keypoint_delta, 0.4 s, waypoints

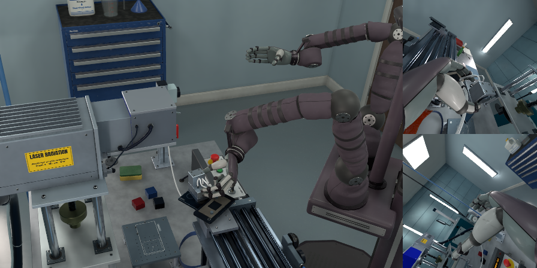R 275 819 1789, -71 -6 -71, -71 -2 71, 114, tips 15 -24 137, 21 109 141, 4 109 141, -13 110 136, -28 111 118. L 31 965 1145, -86 31 -41, -44 -4 90, 54, tips 11 -6 140, 24 -73 141, 6 -77 141, -9 -36 58, -23 -35 52. Camera 2103, 2 56 83, 100 -3 0

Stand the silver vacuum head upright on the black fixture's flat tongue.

R500500500500500500500500500 L501505500506501486493500513t505465494i498516496m499519495r500500500l500500500
